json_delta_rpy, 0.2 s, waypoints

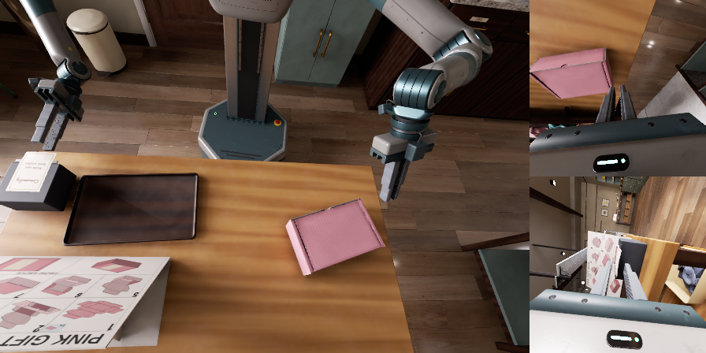R 608 -489 877, 99 10 -3, -3 0 -100, 30. L 662 434 957, 48 21 -85, -41 91 0, 12. Base. Camera 919 86 1482, -44 5 -90, -10 99 11

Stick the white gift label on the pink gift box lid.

{"right": {"position": {"x": 10.4, "y": 1.2, "z": -2.8}, "rotation": {"roll": 0.0, "pitch": -0.4, "yaw": 0.2}}, "left": {"position": {"x": 0.2, "y": 0.9, "z": -0.4}, "rotation": {"roll": -0.1, "pitch": 0.0, "yaw": 0.0}}, "base": {"forward": -0.1, "left": 0.0, "turn_left": 0.0}}
